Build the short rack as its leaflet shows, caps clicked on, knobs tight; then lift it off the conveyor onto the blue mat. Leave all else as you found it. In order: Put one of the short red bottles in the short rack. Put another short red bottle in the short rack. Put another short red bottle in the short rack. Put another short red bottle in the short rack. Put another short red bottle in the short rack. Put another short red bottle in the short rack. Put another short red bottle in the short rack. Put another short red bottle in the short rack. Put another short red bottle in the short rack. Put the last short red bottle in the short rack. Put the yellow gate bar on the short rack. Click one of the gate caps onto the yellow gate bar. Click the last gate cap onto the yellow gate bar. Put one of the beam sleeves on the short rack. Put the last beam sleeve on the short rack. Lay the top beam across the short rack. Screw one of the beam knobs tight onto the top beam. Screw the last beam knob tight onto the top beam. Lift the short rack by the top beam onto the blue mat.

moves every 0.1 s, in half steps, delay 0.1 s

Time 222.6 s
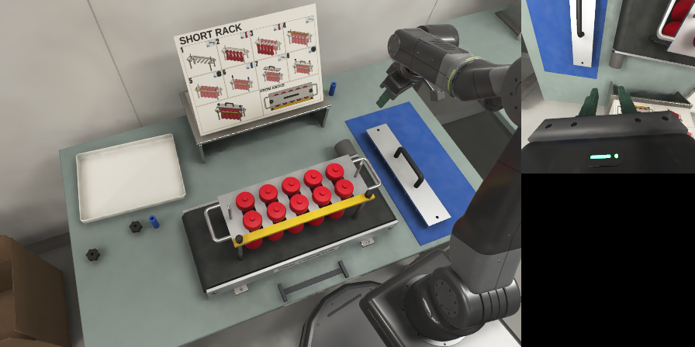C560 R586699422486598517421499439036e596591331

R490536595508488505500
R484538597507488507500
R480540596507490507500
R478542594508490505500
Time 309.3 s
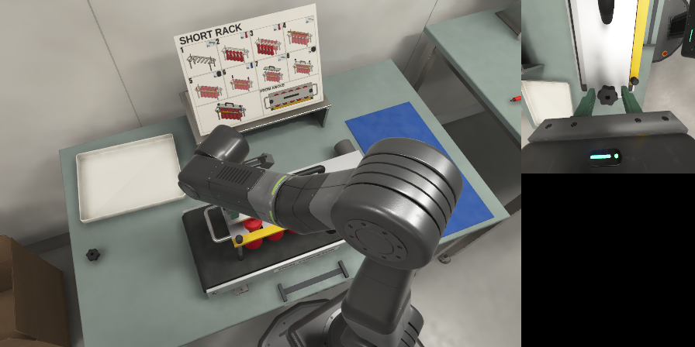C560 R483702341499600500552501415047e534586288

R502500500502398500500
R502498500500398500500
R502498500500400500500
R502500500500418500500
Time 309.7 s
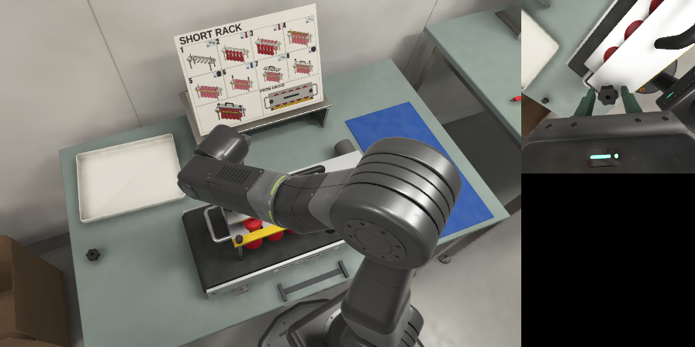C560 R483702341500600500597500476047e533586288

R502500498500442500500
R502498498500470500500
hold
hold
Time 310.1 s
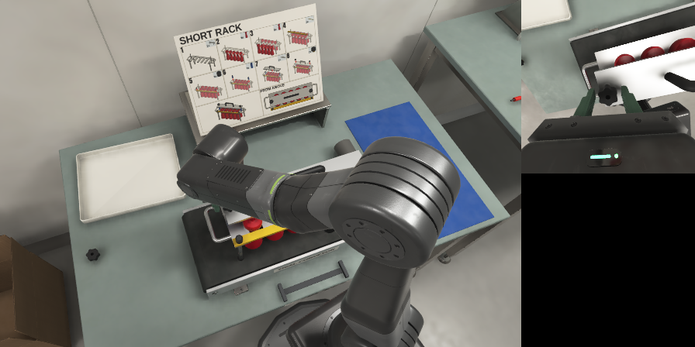C560 R483702341500600500598500522047e533586288

hold
R502500500500500500460
R502500500500500500460
R502500500500500500460
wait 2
R502498498500500500469
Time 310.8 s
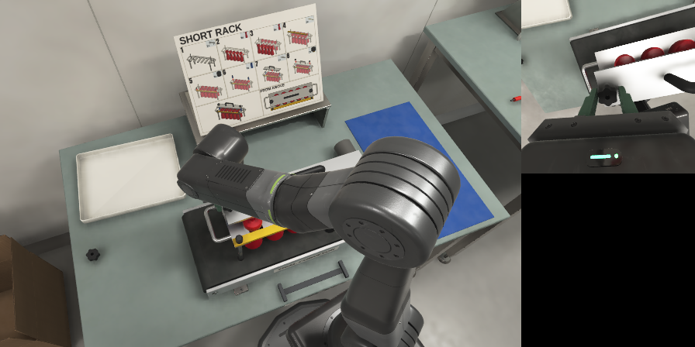C560 R483702341500600500598500522031e533586288

hold
hold
R502498498500508500500
R502500498500524500500
R502500498500544500500
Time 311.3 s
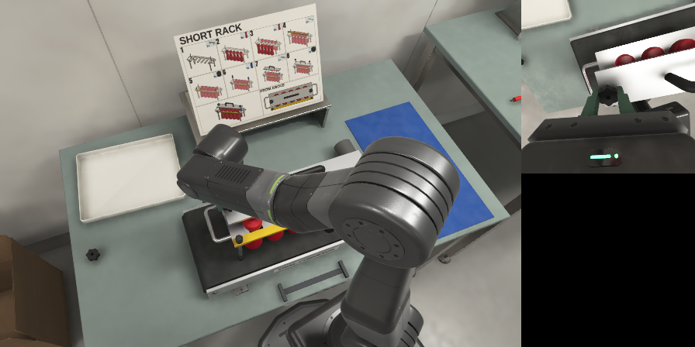C560 R483702341500600500598500520031e533586288

R502500498500562500500
R502500498500572500500
R502500498500576500500
R500500498500576500500
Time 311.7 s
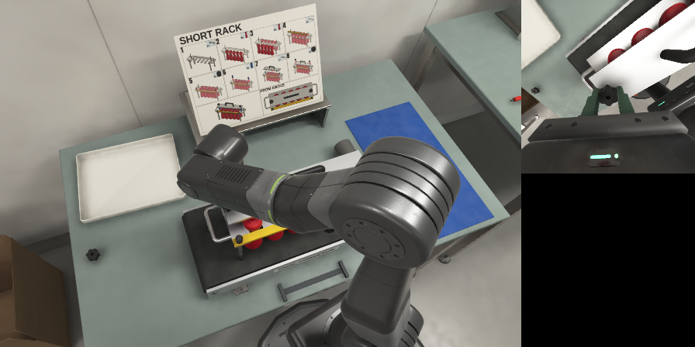C560 R483702341500600500597500477031e533586288

R500500496500576500500
R500500496500576500500
R500500498500576500500
R500498498500576500500
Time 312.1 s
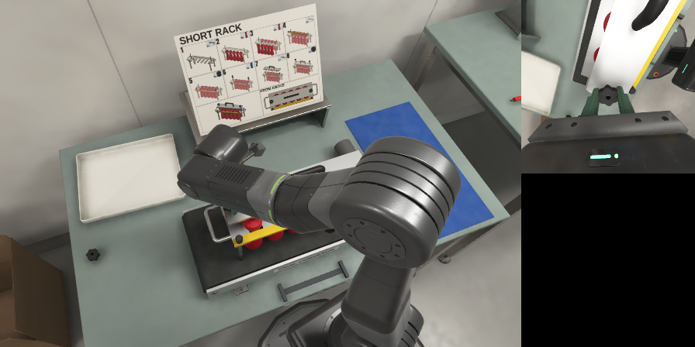C560 R483702341500600500569500427031e533586288

R500500498500576500500
R500500498500578500500
R500500498500578500500
R500498498500576500500
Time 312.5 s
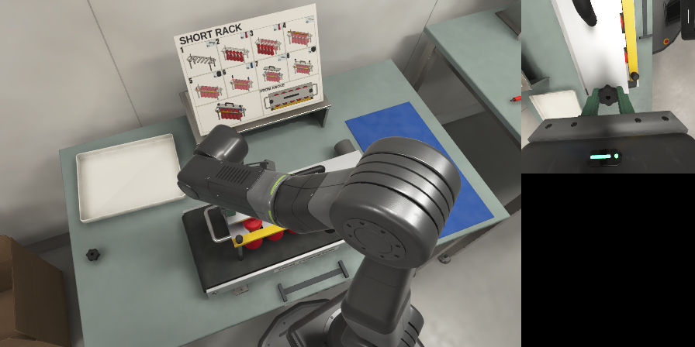C560 R483702341500600500517500401031e533586288

R500498498500576500500
R500498500500576500500
R500498500500576500500
R500498500500576500500
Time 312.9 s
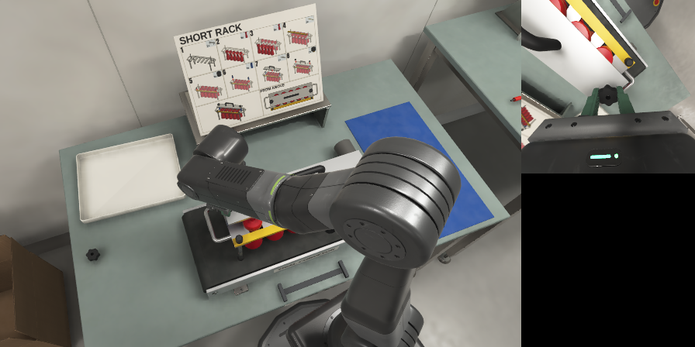C560 R483702341500600500460500408031e533586288

R500498500500576502500
R500498500500576502500
R500498500500576500500
R500498500500576500500
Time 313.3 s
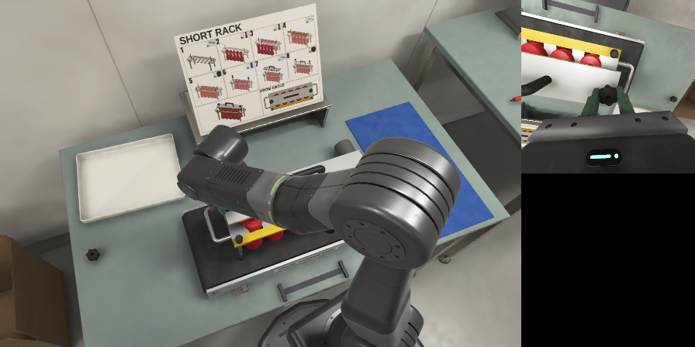C560 R483702341500600500416500445031e533586288

R500498500500576502500
R500500500500576502500
R500500500500576500500
R500500500500578500500
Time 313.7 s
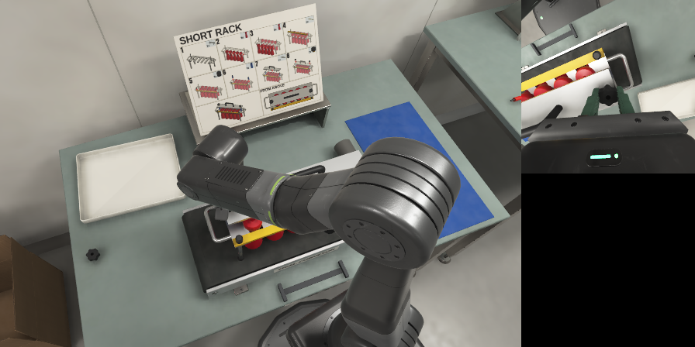C560 R483702341500600500400500500031e533586288

R500500500500578502500
R502500500500576502500
R502500500500576500500
R502500500500576500500
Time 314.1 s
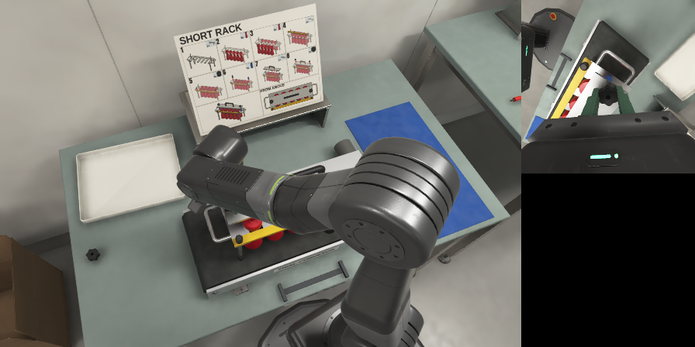C560 R483702341500600500417500555031e533586288

R502498498500576502500
R502498498500576502500
R502498498500576500500
R502498498500576500500
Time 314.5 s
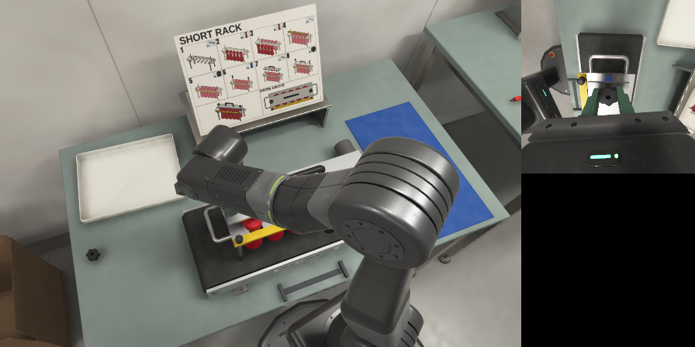C560 R483702341500600500460500592031e533586288

R502498498500576502500
R502498498500568502500
R502498498500552500500
R502498498500534500500
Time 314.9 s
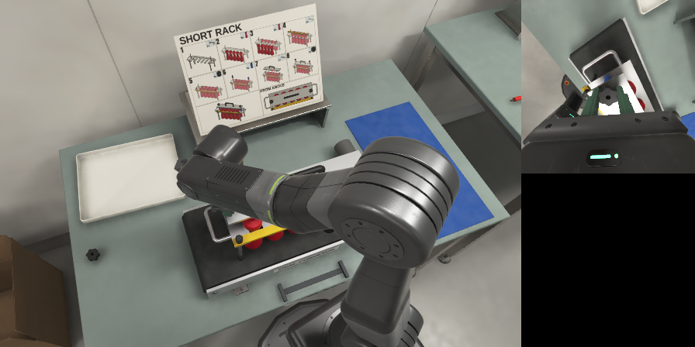C560 R483702341500600500515500599031e533586288

hold
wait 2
R502498498500500500516
hold
hold
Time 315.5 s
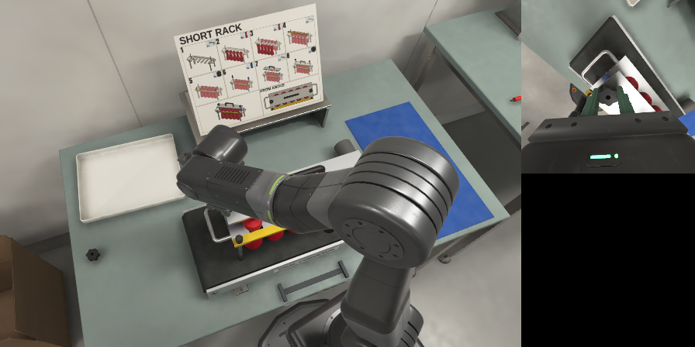C560 R483702341500600500530500595031e533586288

hold
hold
hold
R500500500500492502500
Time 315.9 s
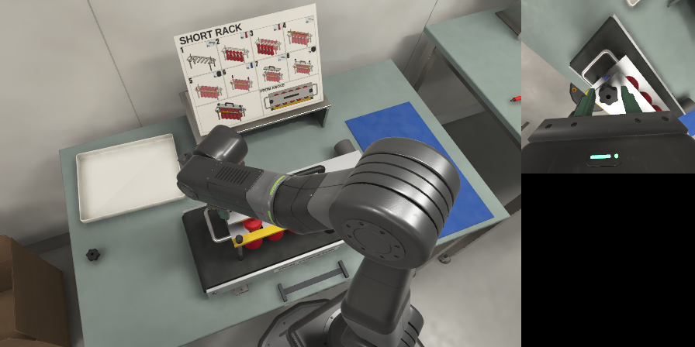C560 R483702341500600500530500596047e533586288

R502500500500476502500
R502500500500464500500
R502500500500454500500
R500500500500438500500
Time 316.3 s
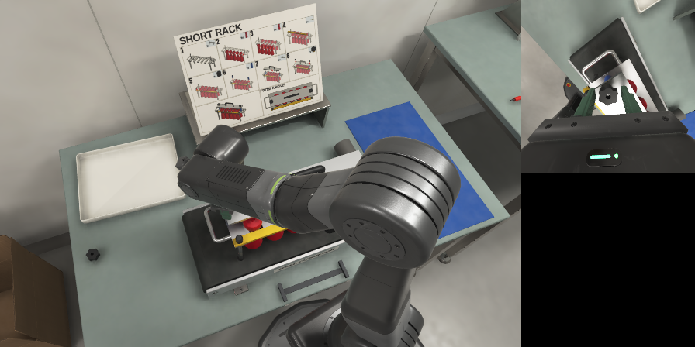C560 R483702341500600500510500600047e533586288

R502500498502416500500
R502500498502402500500
R502498498500398500500
R502500500500398500500
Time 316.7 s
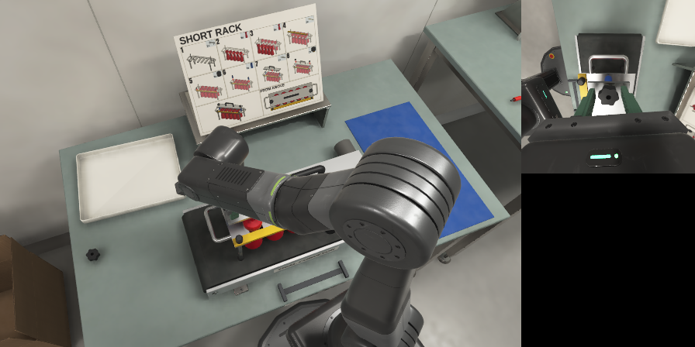C560 R483702341500600500447499585047e533586288

R502500500500398500500
R500500500500396500500
R500500498500396500500
R500500498500398500500
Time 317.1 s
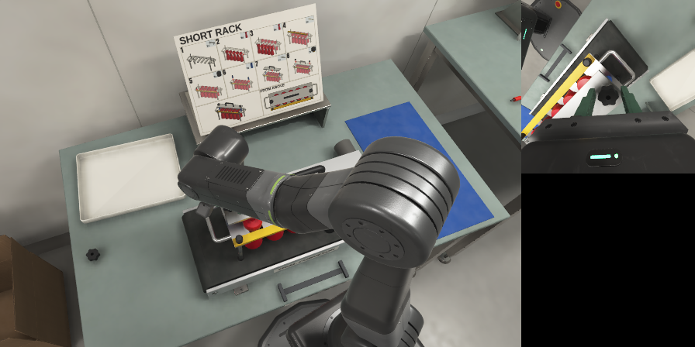C560 R483703341499600500403499523047e533586288

R502498500502398500500
R502498500502396500500
R500498498500396500500
R500500498500398500500
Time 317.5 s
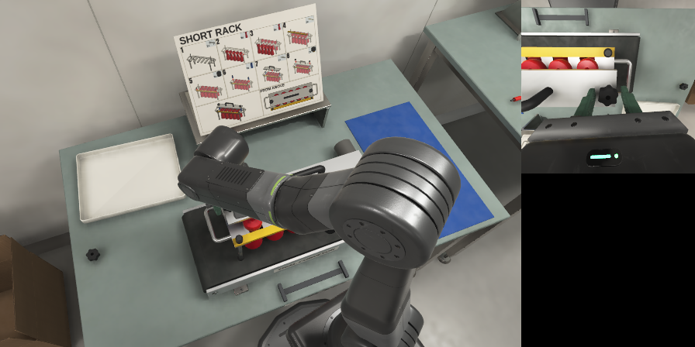C560 R483703341499600500415500447047e533586288

R500500500500398500500
R502498500500396500500
R502498500502396500500
R502498498502398500500
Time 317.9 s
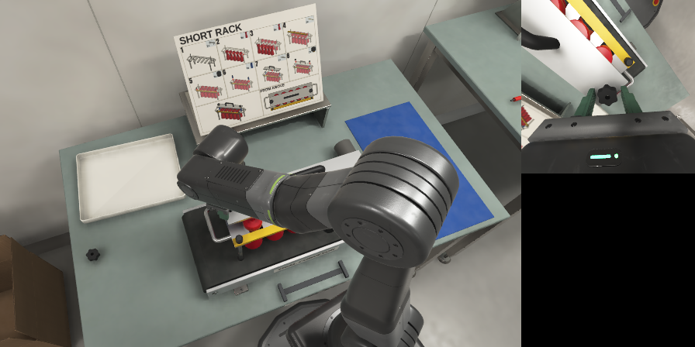C560 R483703341499600500477499403047e533586289

R502500498500398500500
R502500500500398500500
R502500500502396500500
R502498500502396500500
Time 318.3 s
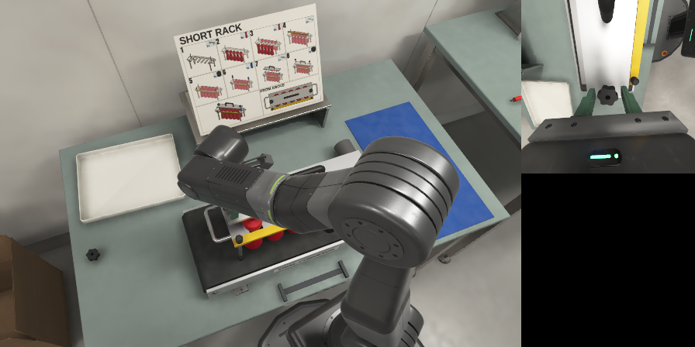C560 R483703341499600500552500415047e533586288

R502498500500398500500
R500498500500398500500
R500498498502396500500
R500498498502408500500
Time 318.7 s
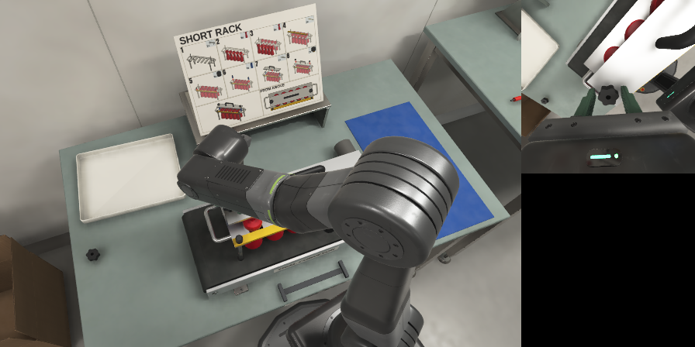C560 R483702341500600500597500476047e533586289

R502498500500430500500
R502498500500456500500
R502500500500482500500
R500500500500496500500
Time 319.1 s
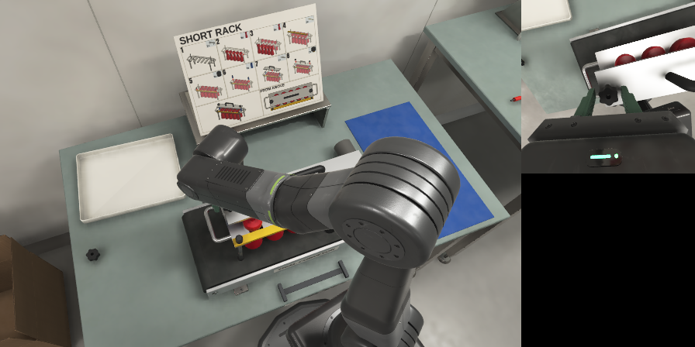C560 R483702341500600500598500522047e533586288

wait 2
R502498498500500500460
R502498498500500500460
R502498498500500500460
hold
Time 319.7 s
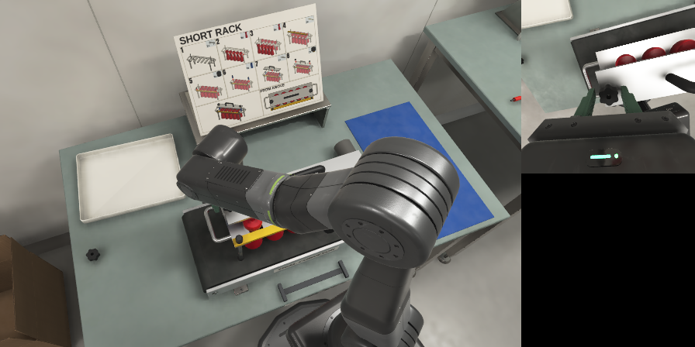C560 R483702341500600500597500522047e533586288

R502500500
R500500500500500502469
hold
hold
R500500500500510500500
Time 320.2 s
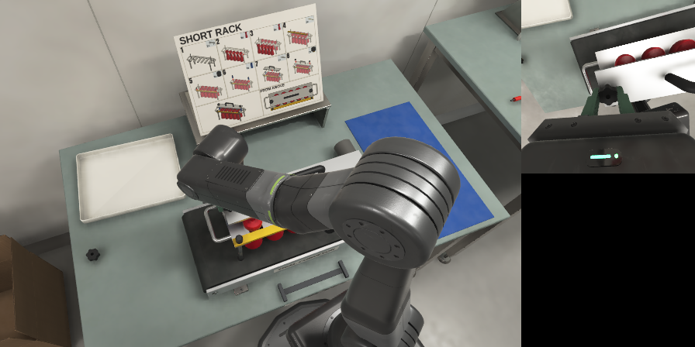C560 R483702341500600500597500522031e533586288

R498500500500524500500
R498500500500544502500
R498500500500562500500
R500500500500574500500
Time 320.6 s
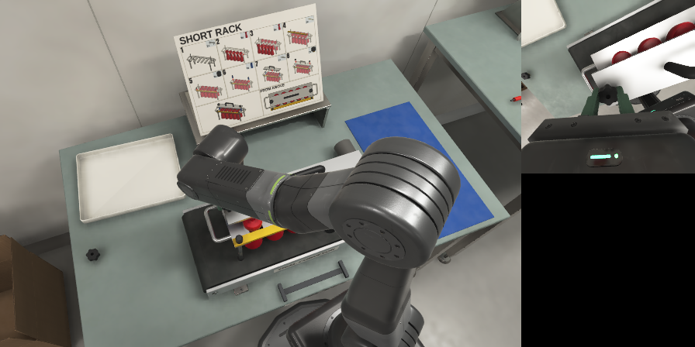C560 R483702341500600500600500498031e533586288

R500500500500578502500
R500500500500576500500
R500500500500576500500
R500500500500576502500
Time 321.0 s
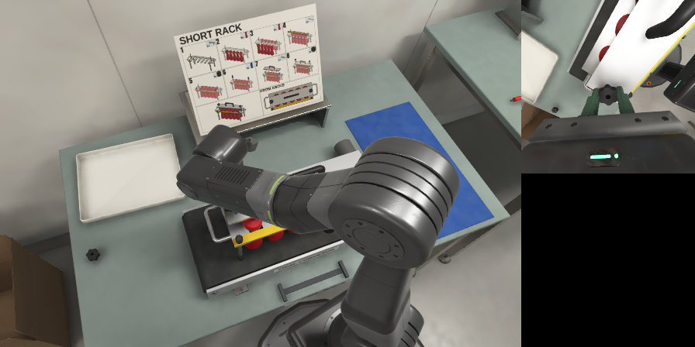C560 R483702341500600500583500444031e533586288

R500500500500576500500
R500500500500576500500
R500500500500576502500
R500500500500578500500
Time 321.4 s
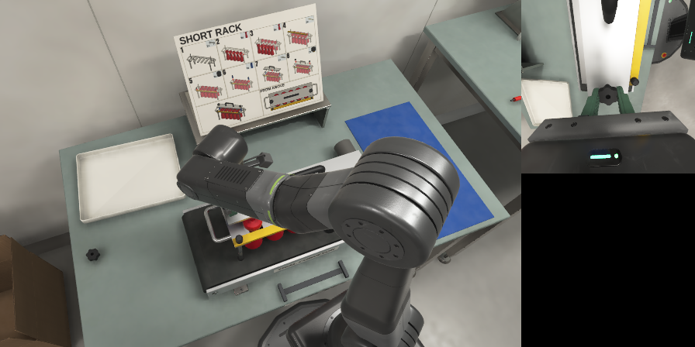C560 R483702341500600500539500408031e533586288

R500500500500578500500
R500500500500576502500
R500500500500576502500
R498500500500576500500
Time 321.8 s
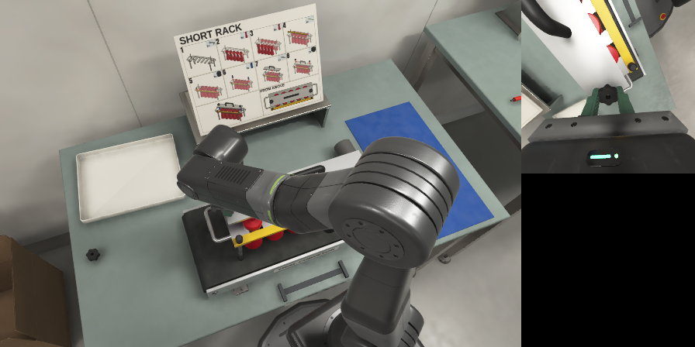C560 R483702341500600500481500402031e533586288

R500500500500576500500
R500500500500576502500
R500500498500576502500
R500500498500576500500
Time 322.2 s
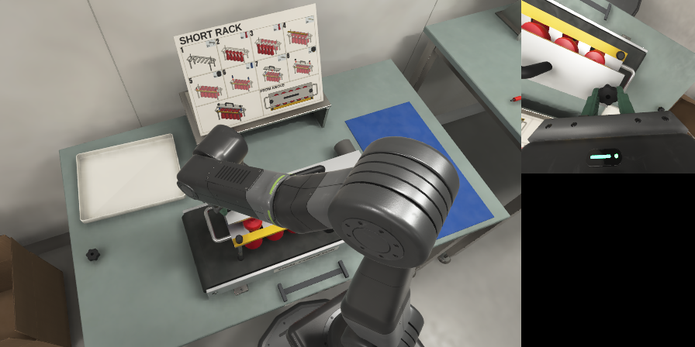C560 R483702341500600500430500428031e533586289

R500502498500576500500
R500502498500578502500
R500500498500578502500
R500500498500576500500
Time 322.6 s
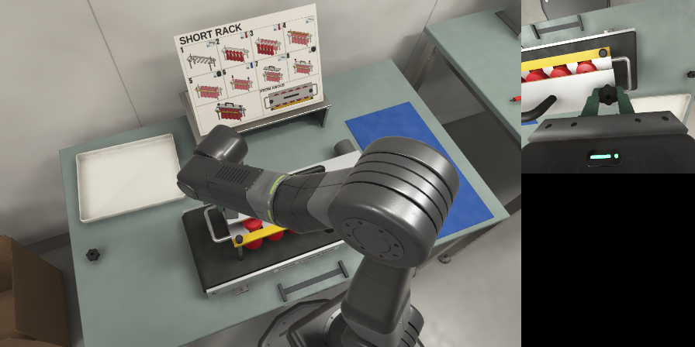C560 R483702341500600500402500479031e533586289

R500500498500576500500
R500500498500576502500
R500500498500576502500
R500498498500576500500
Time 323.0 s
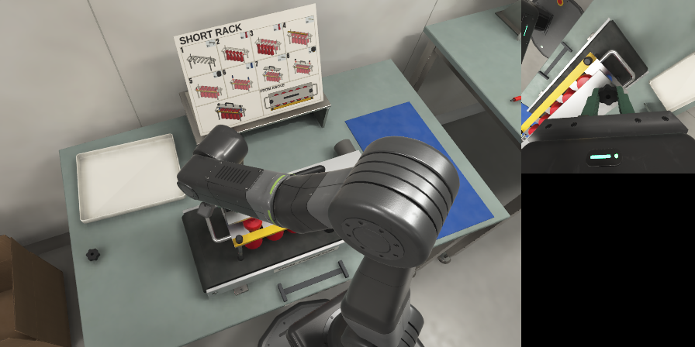C560 R483702341500600500407500536031e533586288

R500498498500576500500
R500498498500576502500
R500498500500578500500
R500498500500578500500
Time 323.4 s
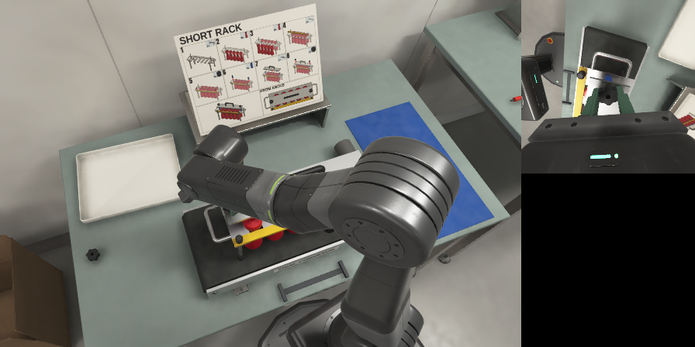C560 R483702341500600500441500581031e533586288

R500498500500576500500
R500498500500576500500
R500498500500576500500
R500498500500568500500
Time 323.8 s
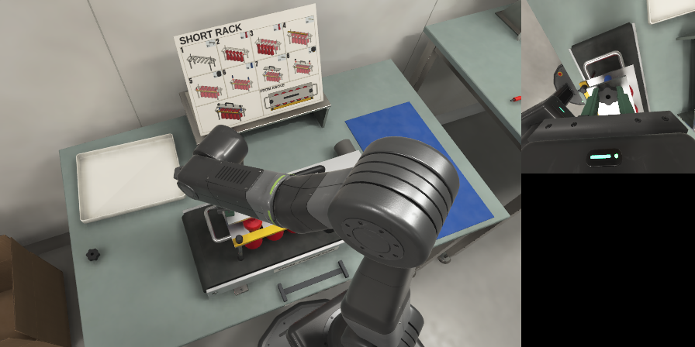C560 R483702341500600500496500600031e533586288

R500498500500552500500
R500498500500532500500
R500498500500514500500
hold
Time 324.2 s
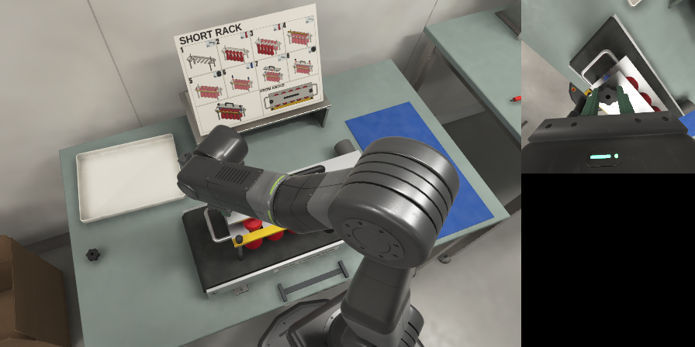C560 R483702341500600500529500596031e533586288

hold
R500498500500500500516
hold
hold
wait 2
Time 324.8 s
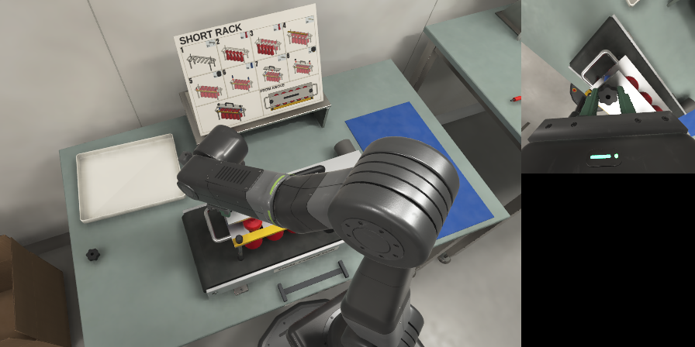C560 R483702341500600500530500595045e533586288

hold
R502498500500496500500
R502500500500484500500
R500502500500470502500
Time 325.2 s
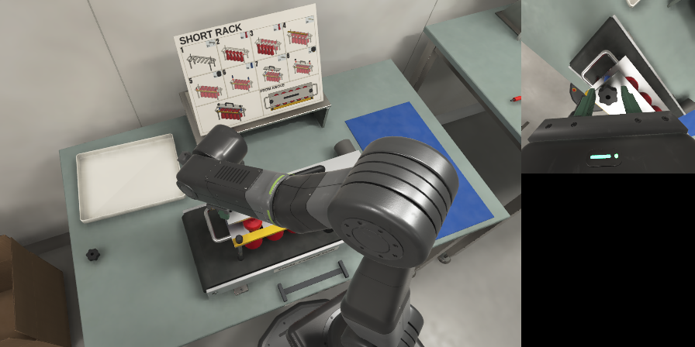C560 R483702341500600500529500596047e533586289

R500502498500458500500
R502500498500448500500
R502498498500428500500
R502498500502408500500
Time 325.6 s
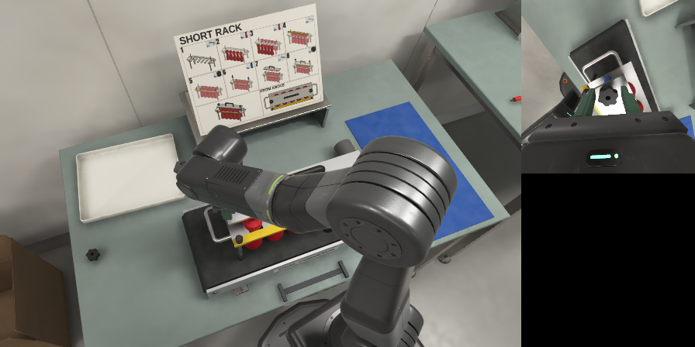C560 R483703341500600500499500600047e533586289

R502500500502398500500
R502500498500396500500
R502500498500398500500
R500500500500398500500
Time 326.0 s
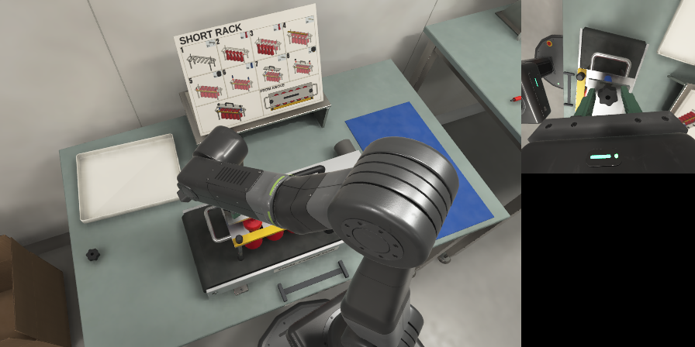C560 R483703341500600501432500573047e533586288

R500500500500396500500
R502500498500396500500
R502498498500398500500
R502498498500398500500
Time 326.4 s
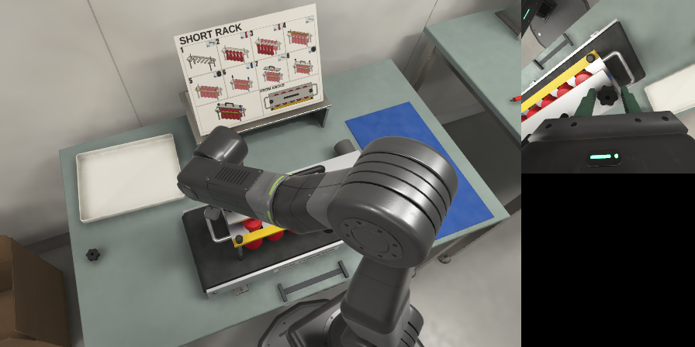C560 R483703341499600500400499503047e533586288

R502498500500398500500
R502498500500396500500
R502498500500396500500
R502498498502398500500
